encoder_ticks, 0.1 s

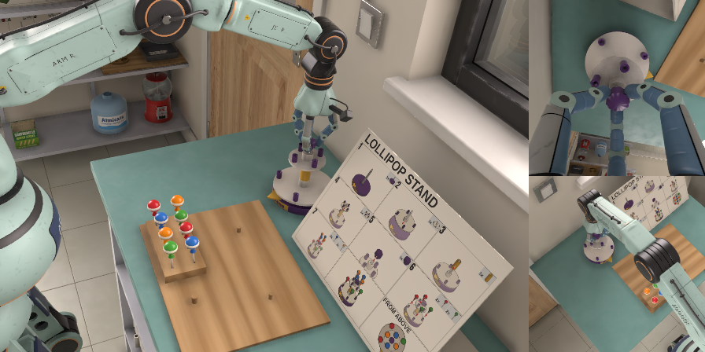R joints 1 58 51 0 67 -170, 675 -14 163, 0 0 -100, -98 20 0, 23, tips 0 -18 146, 17 10 146, -18 10 146. Torso joints 320. Base. Camera 114 -968 911, 34 71 -61, 92 -38 6
2062,2705,2625,2050,2816,114,23,0,-18,146,17,10,146,-18,10,146,320,0,0,2048

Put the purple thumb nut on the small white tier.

2062,2708,2627,2050,2810,115,8,0,-2,137,-5,0,134,4,-1,133,320,0,0,2048
